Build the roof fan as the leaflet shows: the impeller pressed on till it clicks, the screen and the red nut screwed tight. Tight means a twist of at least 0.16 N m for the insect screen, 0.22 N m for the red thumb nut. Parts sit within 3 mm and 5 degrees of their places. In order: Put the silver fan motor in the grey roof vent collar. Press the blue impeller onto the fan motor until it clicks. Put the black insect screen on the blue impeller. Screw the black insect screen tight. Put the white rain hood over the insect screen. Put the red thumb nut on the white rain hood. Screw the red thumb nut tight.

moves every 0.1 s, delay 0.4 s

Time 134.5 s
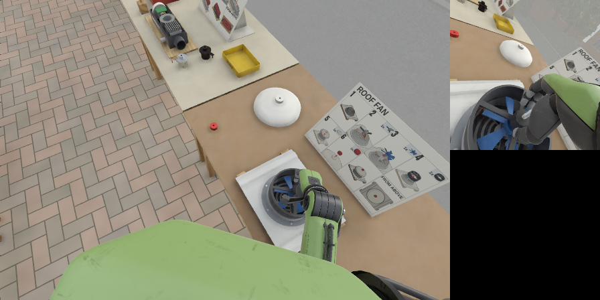C563 R558677308501600498524502597041t515519624i524575625m506575625r490540565e537632213

hold
hold
Rt500505500i500496500m500496500
hold
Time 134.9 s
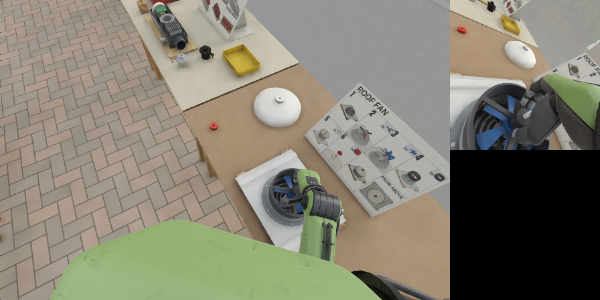C563 R558678308506600497518502598045t515517624i524577625m506577625r490540566e536632213

Ri500496500m500496500
Rt500504500i500496500m500496500
Ri500496500m500496500
Rt500503500i500496500m500496500
Rt499500500i500496500m500496500
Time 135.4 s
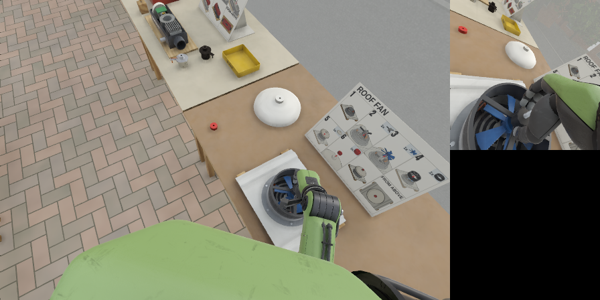C563 R558678308506600497518501598037t515521624i524574625m506573625r490540566e536632213

Rt500498500i500496500m500496500
Ri500496500m500496500
Rt500499500i500496500m500496500
Ri500496500m500496500
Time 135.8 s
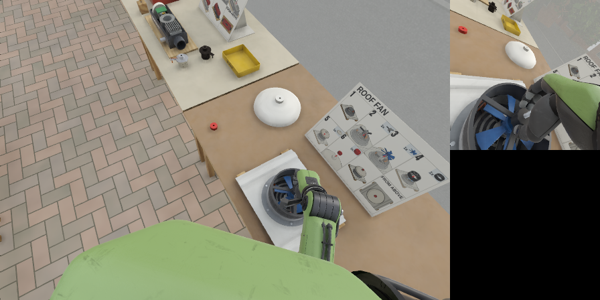C563 R558678308506600497518501598030t515523624i524569625m506568625r490540566e536632213

Ri500496500m500501500
Rt500504500i499500500m500499500
Rt501511498i499497499m500496498r500500498
Rt501518496i499493498m500492497r500500497
Rt501513497i499494498m500494497
Rt501513497i499492498m500492498r500500497
Rt501514497r500500497
Ri499492498
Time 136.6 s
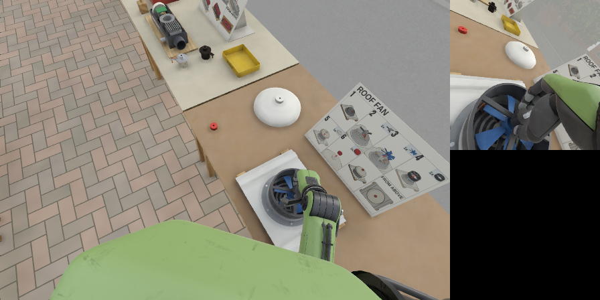C563 R558678308506600497518501598025t515524624i523565625m506564625r490540565e536632213

Rt501515497m500492497r500500497
hold
Rt501516496r500501497
Ri499492498
